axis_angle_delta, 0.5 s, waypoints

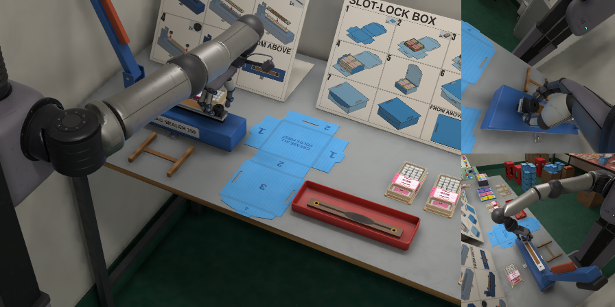R 543 -170 97, 0 0 -100, -88 47 0, 35, tips 13 15 104, 20 63 105, 5 63 105, -8 34 55. Camera -685 -938 1239, 64 38 -67, 49 -87 -3

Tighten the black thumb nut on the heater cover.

position: 0.0 0.0 0.0; rotation: -0.37 -0.74 -0.56 0.1; gripper: 1.3; thumb: 0.0 1.0 0.0; index: 0.0 -0.8 0.0; middle: 0.0 -0.9 0.0; ring: 0.0 0.0 0.0
